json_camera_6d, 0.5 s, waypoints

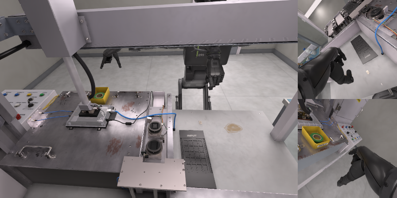R -240 -204 988, -9 82 57, -94 12 -32, 72, tips 15 -12 123, 15 105 124, 6 44 74, -10 40 66, -21 39 59. L 303 -63 799, 7 78 62, 8 -62 78, 22, tips 16 -21 106, 17 -73 108, 6 -43 74, -10 -41 66, -21 -39 60. Camera 1488, -6 -78 -62
{"right": {"position": [-0.240, -0.204, 0.988], "rotation": [0.331, 0.564, -0.756, -0.939, 0.116, -0.324], "gripper": 0.072, "thumb": [0.015, -0.012, 0.123], "index": [0.015, 0.105, 0.124], "middle": [0.006, 0.044, 0.074], "ring": [-0.010, 0.040, 0.066], "little": [-0.021, 0.039, 0.059]}, "left": {"position": [0.303, -0.063, 0.799], "rotation": [-0.995, 0.005, 0.100, 0.076, -0.623, 0.779], "gripper": 0.022, "thumb": [0.016, -0.021, 0.106], "index": [0.017, -0.073, 0.108], "middle": [0.006, -0.043, 0.074], "ring": [-0.010, -0.041, 0.066], "little": [-0.021, -0.039, 0.060]}}

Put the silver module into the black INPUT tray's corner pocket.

{"right": {"position": [-0.238, -0.170, 1.013], "rotation": [0.332, 0.569, -0.753, -0.939, 0.120, -0.323], "gripper": 0.072, "thumb": [0.016, -0.012, 0.124], "index": [0.015, 0.105, 0.124], "middle": [0.006, 0.044, 0.074], "ring": [-0.010, 0.040, 0.066], "little": [-0.021, 0.039, 0.059]}, "left": {"position": [0.305, -0.028, 0.825], "rotation": [-0.995, 0.005, 0.101, 0.076, -0.628, 0.775], "gripper": 0.022, "thumb": [0.016, -0.021, 0.106], "index": [0.016, -0.073, 0.108], "middle": [0.006, -0.043, 0.074], "ring": [-0.010, -0.041, 0.066], "little": [-0.021, -0.039, 0.060]}}
